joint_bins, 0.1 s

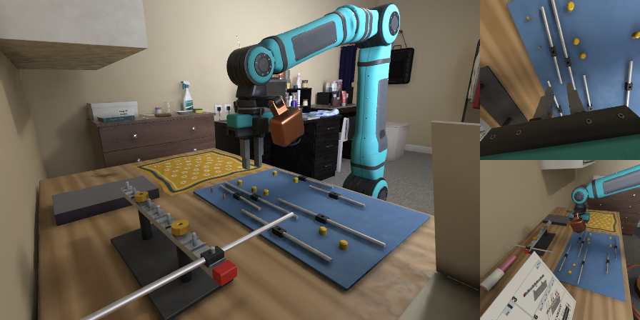R joints 15 0 109 0 71 -87, 623 -151 125, 1 1 -100, -95 31 0, 26. Base. Camera 1112 200 303, -75 -60 -27, -62 79 -3

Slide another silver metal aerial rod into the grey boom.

130 128 134 129 122 126 60 128 128 128
